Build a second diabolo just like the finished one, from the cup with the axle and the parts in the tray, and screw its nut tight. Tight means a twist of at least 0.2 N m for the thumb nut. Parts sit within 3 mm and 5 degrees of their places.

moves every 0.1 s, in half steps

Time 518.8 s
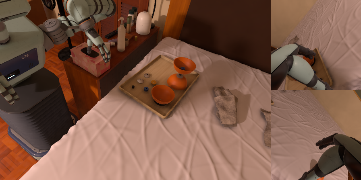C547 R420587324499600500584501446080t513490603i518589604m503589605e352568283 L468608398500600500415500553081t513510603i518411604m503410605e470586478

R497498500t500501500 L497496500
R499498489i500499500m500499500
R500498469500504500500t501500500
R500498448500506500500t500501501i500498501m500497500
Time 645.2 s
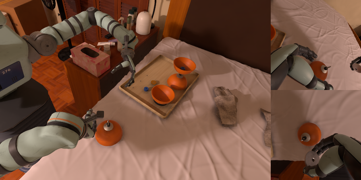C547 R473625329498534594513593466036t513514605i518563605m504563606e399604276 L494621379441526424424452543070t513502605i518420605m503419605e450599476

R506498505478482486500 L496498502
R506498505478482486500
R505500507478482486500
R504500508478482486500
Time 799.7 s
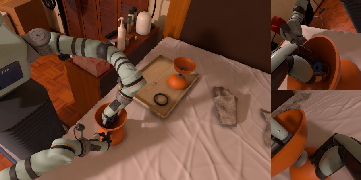C547 R486659332520545587586534462000t518537567i514540605m505537562e388639272 L489645341500600500573500568019t514476604i518444605m503444605e475614417

hold
L500500500500502500500
hold
Lt499494498i499505499
L501498498t500498500i500502500m500501500
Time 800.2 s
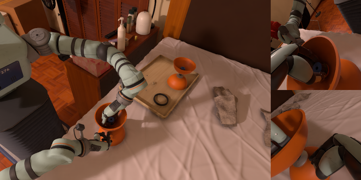C547 R486659332520545587586534462000t518537567i514540605m505537562e388639272 L489645341500600500578500562019t513476604i518444605m504444604e475614416

Lt500501500i500499500m500499500
Lt500501500i500498500m500498500
Lt499501500i500498500m500497500
Lt499502500i500497500m500497500
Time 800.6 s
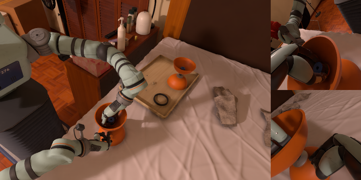C547 R486659332520545587586534462000t518537567i514540605m505537562e388639272 L489645341500600500578500562023t513478605i518442605m504443605e475613415

Lt499506500i500495500m500495500
Lt499506500
hold
Lt500502500m500499501
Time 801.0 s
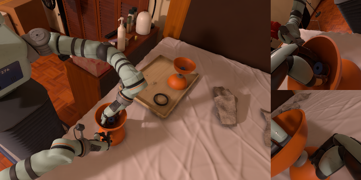C547 R486659332520545587586534462000t518537567i514540605m505537562e388639272 L489645340500600500578500562034t512484605i518437605m504438605e475613415

L502500501500496500500
L502500501500480500500
L500498503500458500500m499500500
L500498503500432500500
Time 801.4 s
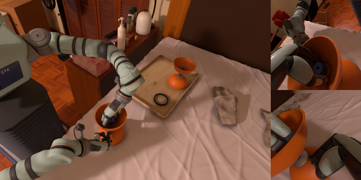C547 R486659332520545587586534462000t518537567i514540605m505537562e388639272 L489645341501600500561499579034t512484605i518437605m504438605e475614420

L502500501500412500500
L502500501499402502500
L500498500499402502500
L500500500499402502500
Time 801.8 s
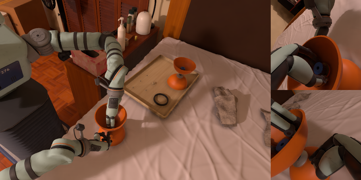C547 R486659332520545587586534462000t518537567i514540605m505537562e388639272 L488645341500600501502499600034t512484605i518437605m503438605e474610433

L500500500498402499500
L500498500498404499500
L501498498500402500500
L503498500500402500500
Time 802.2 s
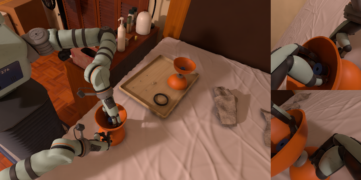C547 R486659332520545587586534462000t518537567i514540605m505537562e388639272 L487645340499600501433499574034t512484605i518437605m503438605e474603432

L503498500500406497500
L502498501501422498500
L503498503501444498500
L502498501501470498500
